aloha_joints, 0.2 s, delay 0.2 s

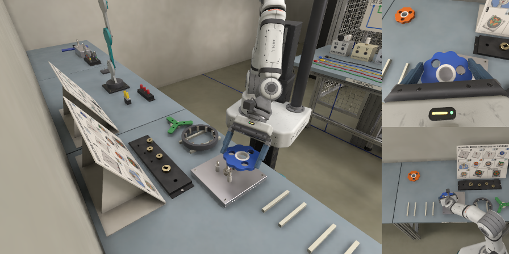R joints -29 10 131 -97 18 -63, 541 186 133, 71 3 -71, 4 -100 0, 104. Torso joints 455. Camera 1033 437 619, -61 -55 -56, -65 76 -4
[-0.506, 0.170, 2.283, -1.699, 0.321, -1.096, 0.95, 0.455]

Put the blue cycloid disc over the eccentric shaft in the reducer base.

[-0.368, 0.206, 2.383, -2.391, 0.288, -0.528, 0.83, 0.455]
